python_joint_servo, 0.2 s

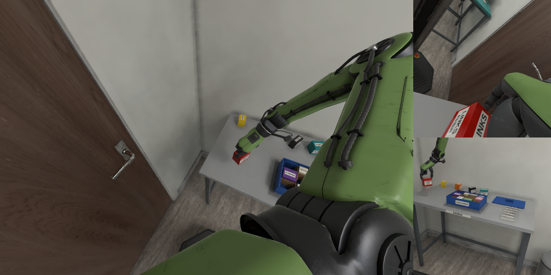R joints -57 119 101 34 24, 380 -336 176, 26 5 -97, -20 98 -1, 40, tips 15 8 125, 15 81 126, 6 44 67, -10 41 59. Torso joints 830. Base. Head -25 52. Camera 118 -33 758, 56 -26 -79, -42 -91 0
arm.servo_j([-1.003, 2.071, 1.770, 0.595, 0.416])
arm.gripper.move(0.040)
arm.move_thumb(0.015, 0.008, 0.125)
arm.move_index(0.015, 0.081, 0.126)
arm.move_middle(0.006, 0.044, 0.067)
arm.move_ring(-0.010, 0.041, 0.059)
torso.move(0.830)
base.move(0.000, 0.000, 0.000)
head.move(-0.438, 0.909)

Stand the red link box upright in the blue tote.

arm.servo_j([-1.002, 2.071, 1.772, 0.595, 0.416])
arm.gripper.move(0.025)
arm.move_thumb(0.015, 0.013, 0.125)
arm.move_index(0.015, 0.076, 0.125)
base.move(-0.017, 0.001, -0.109)
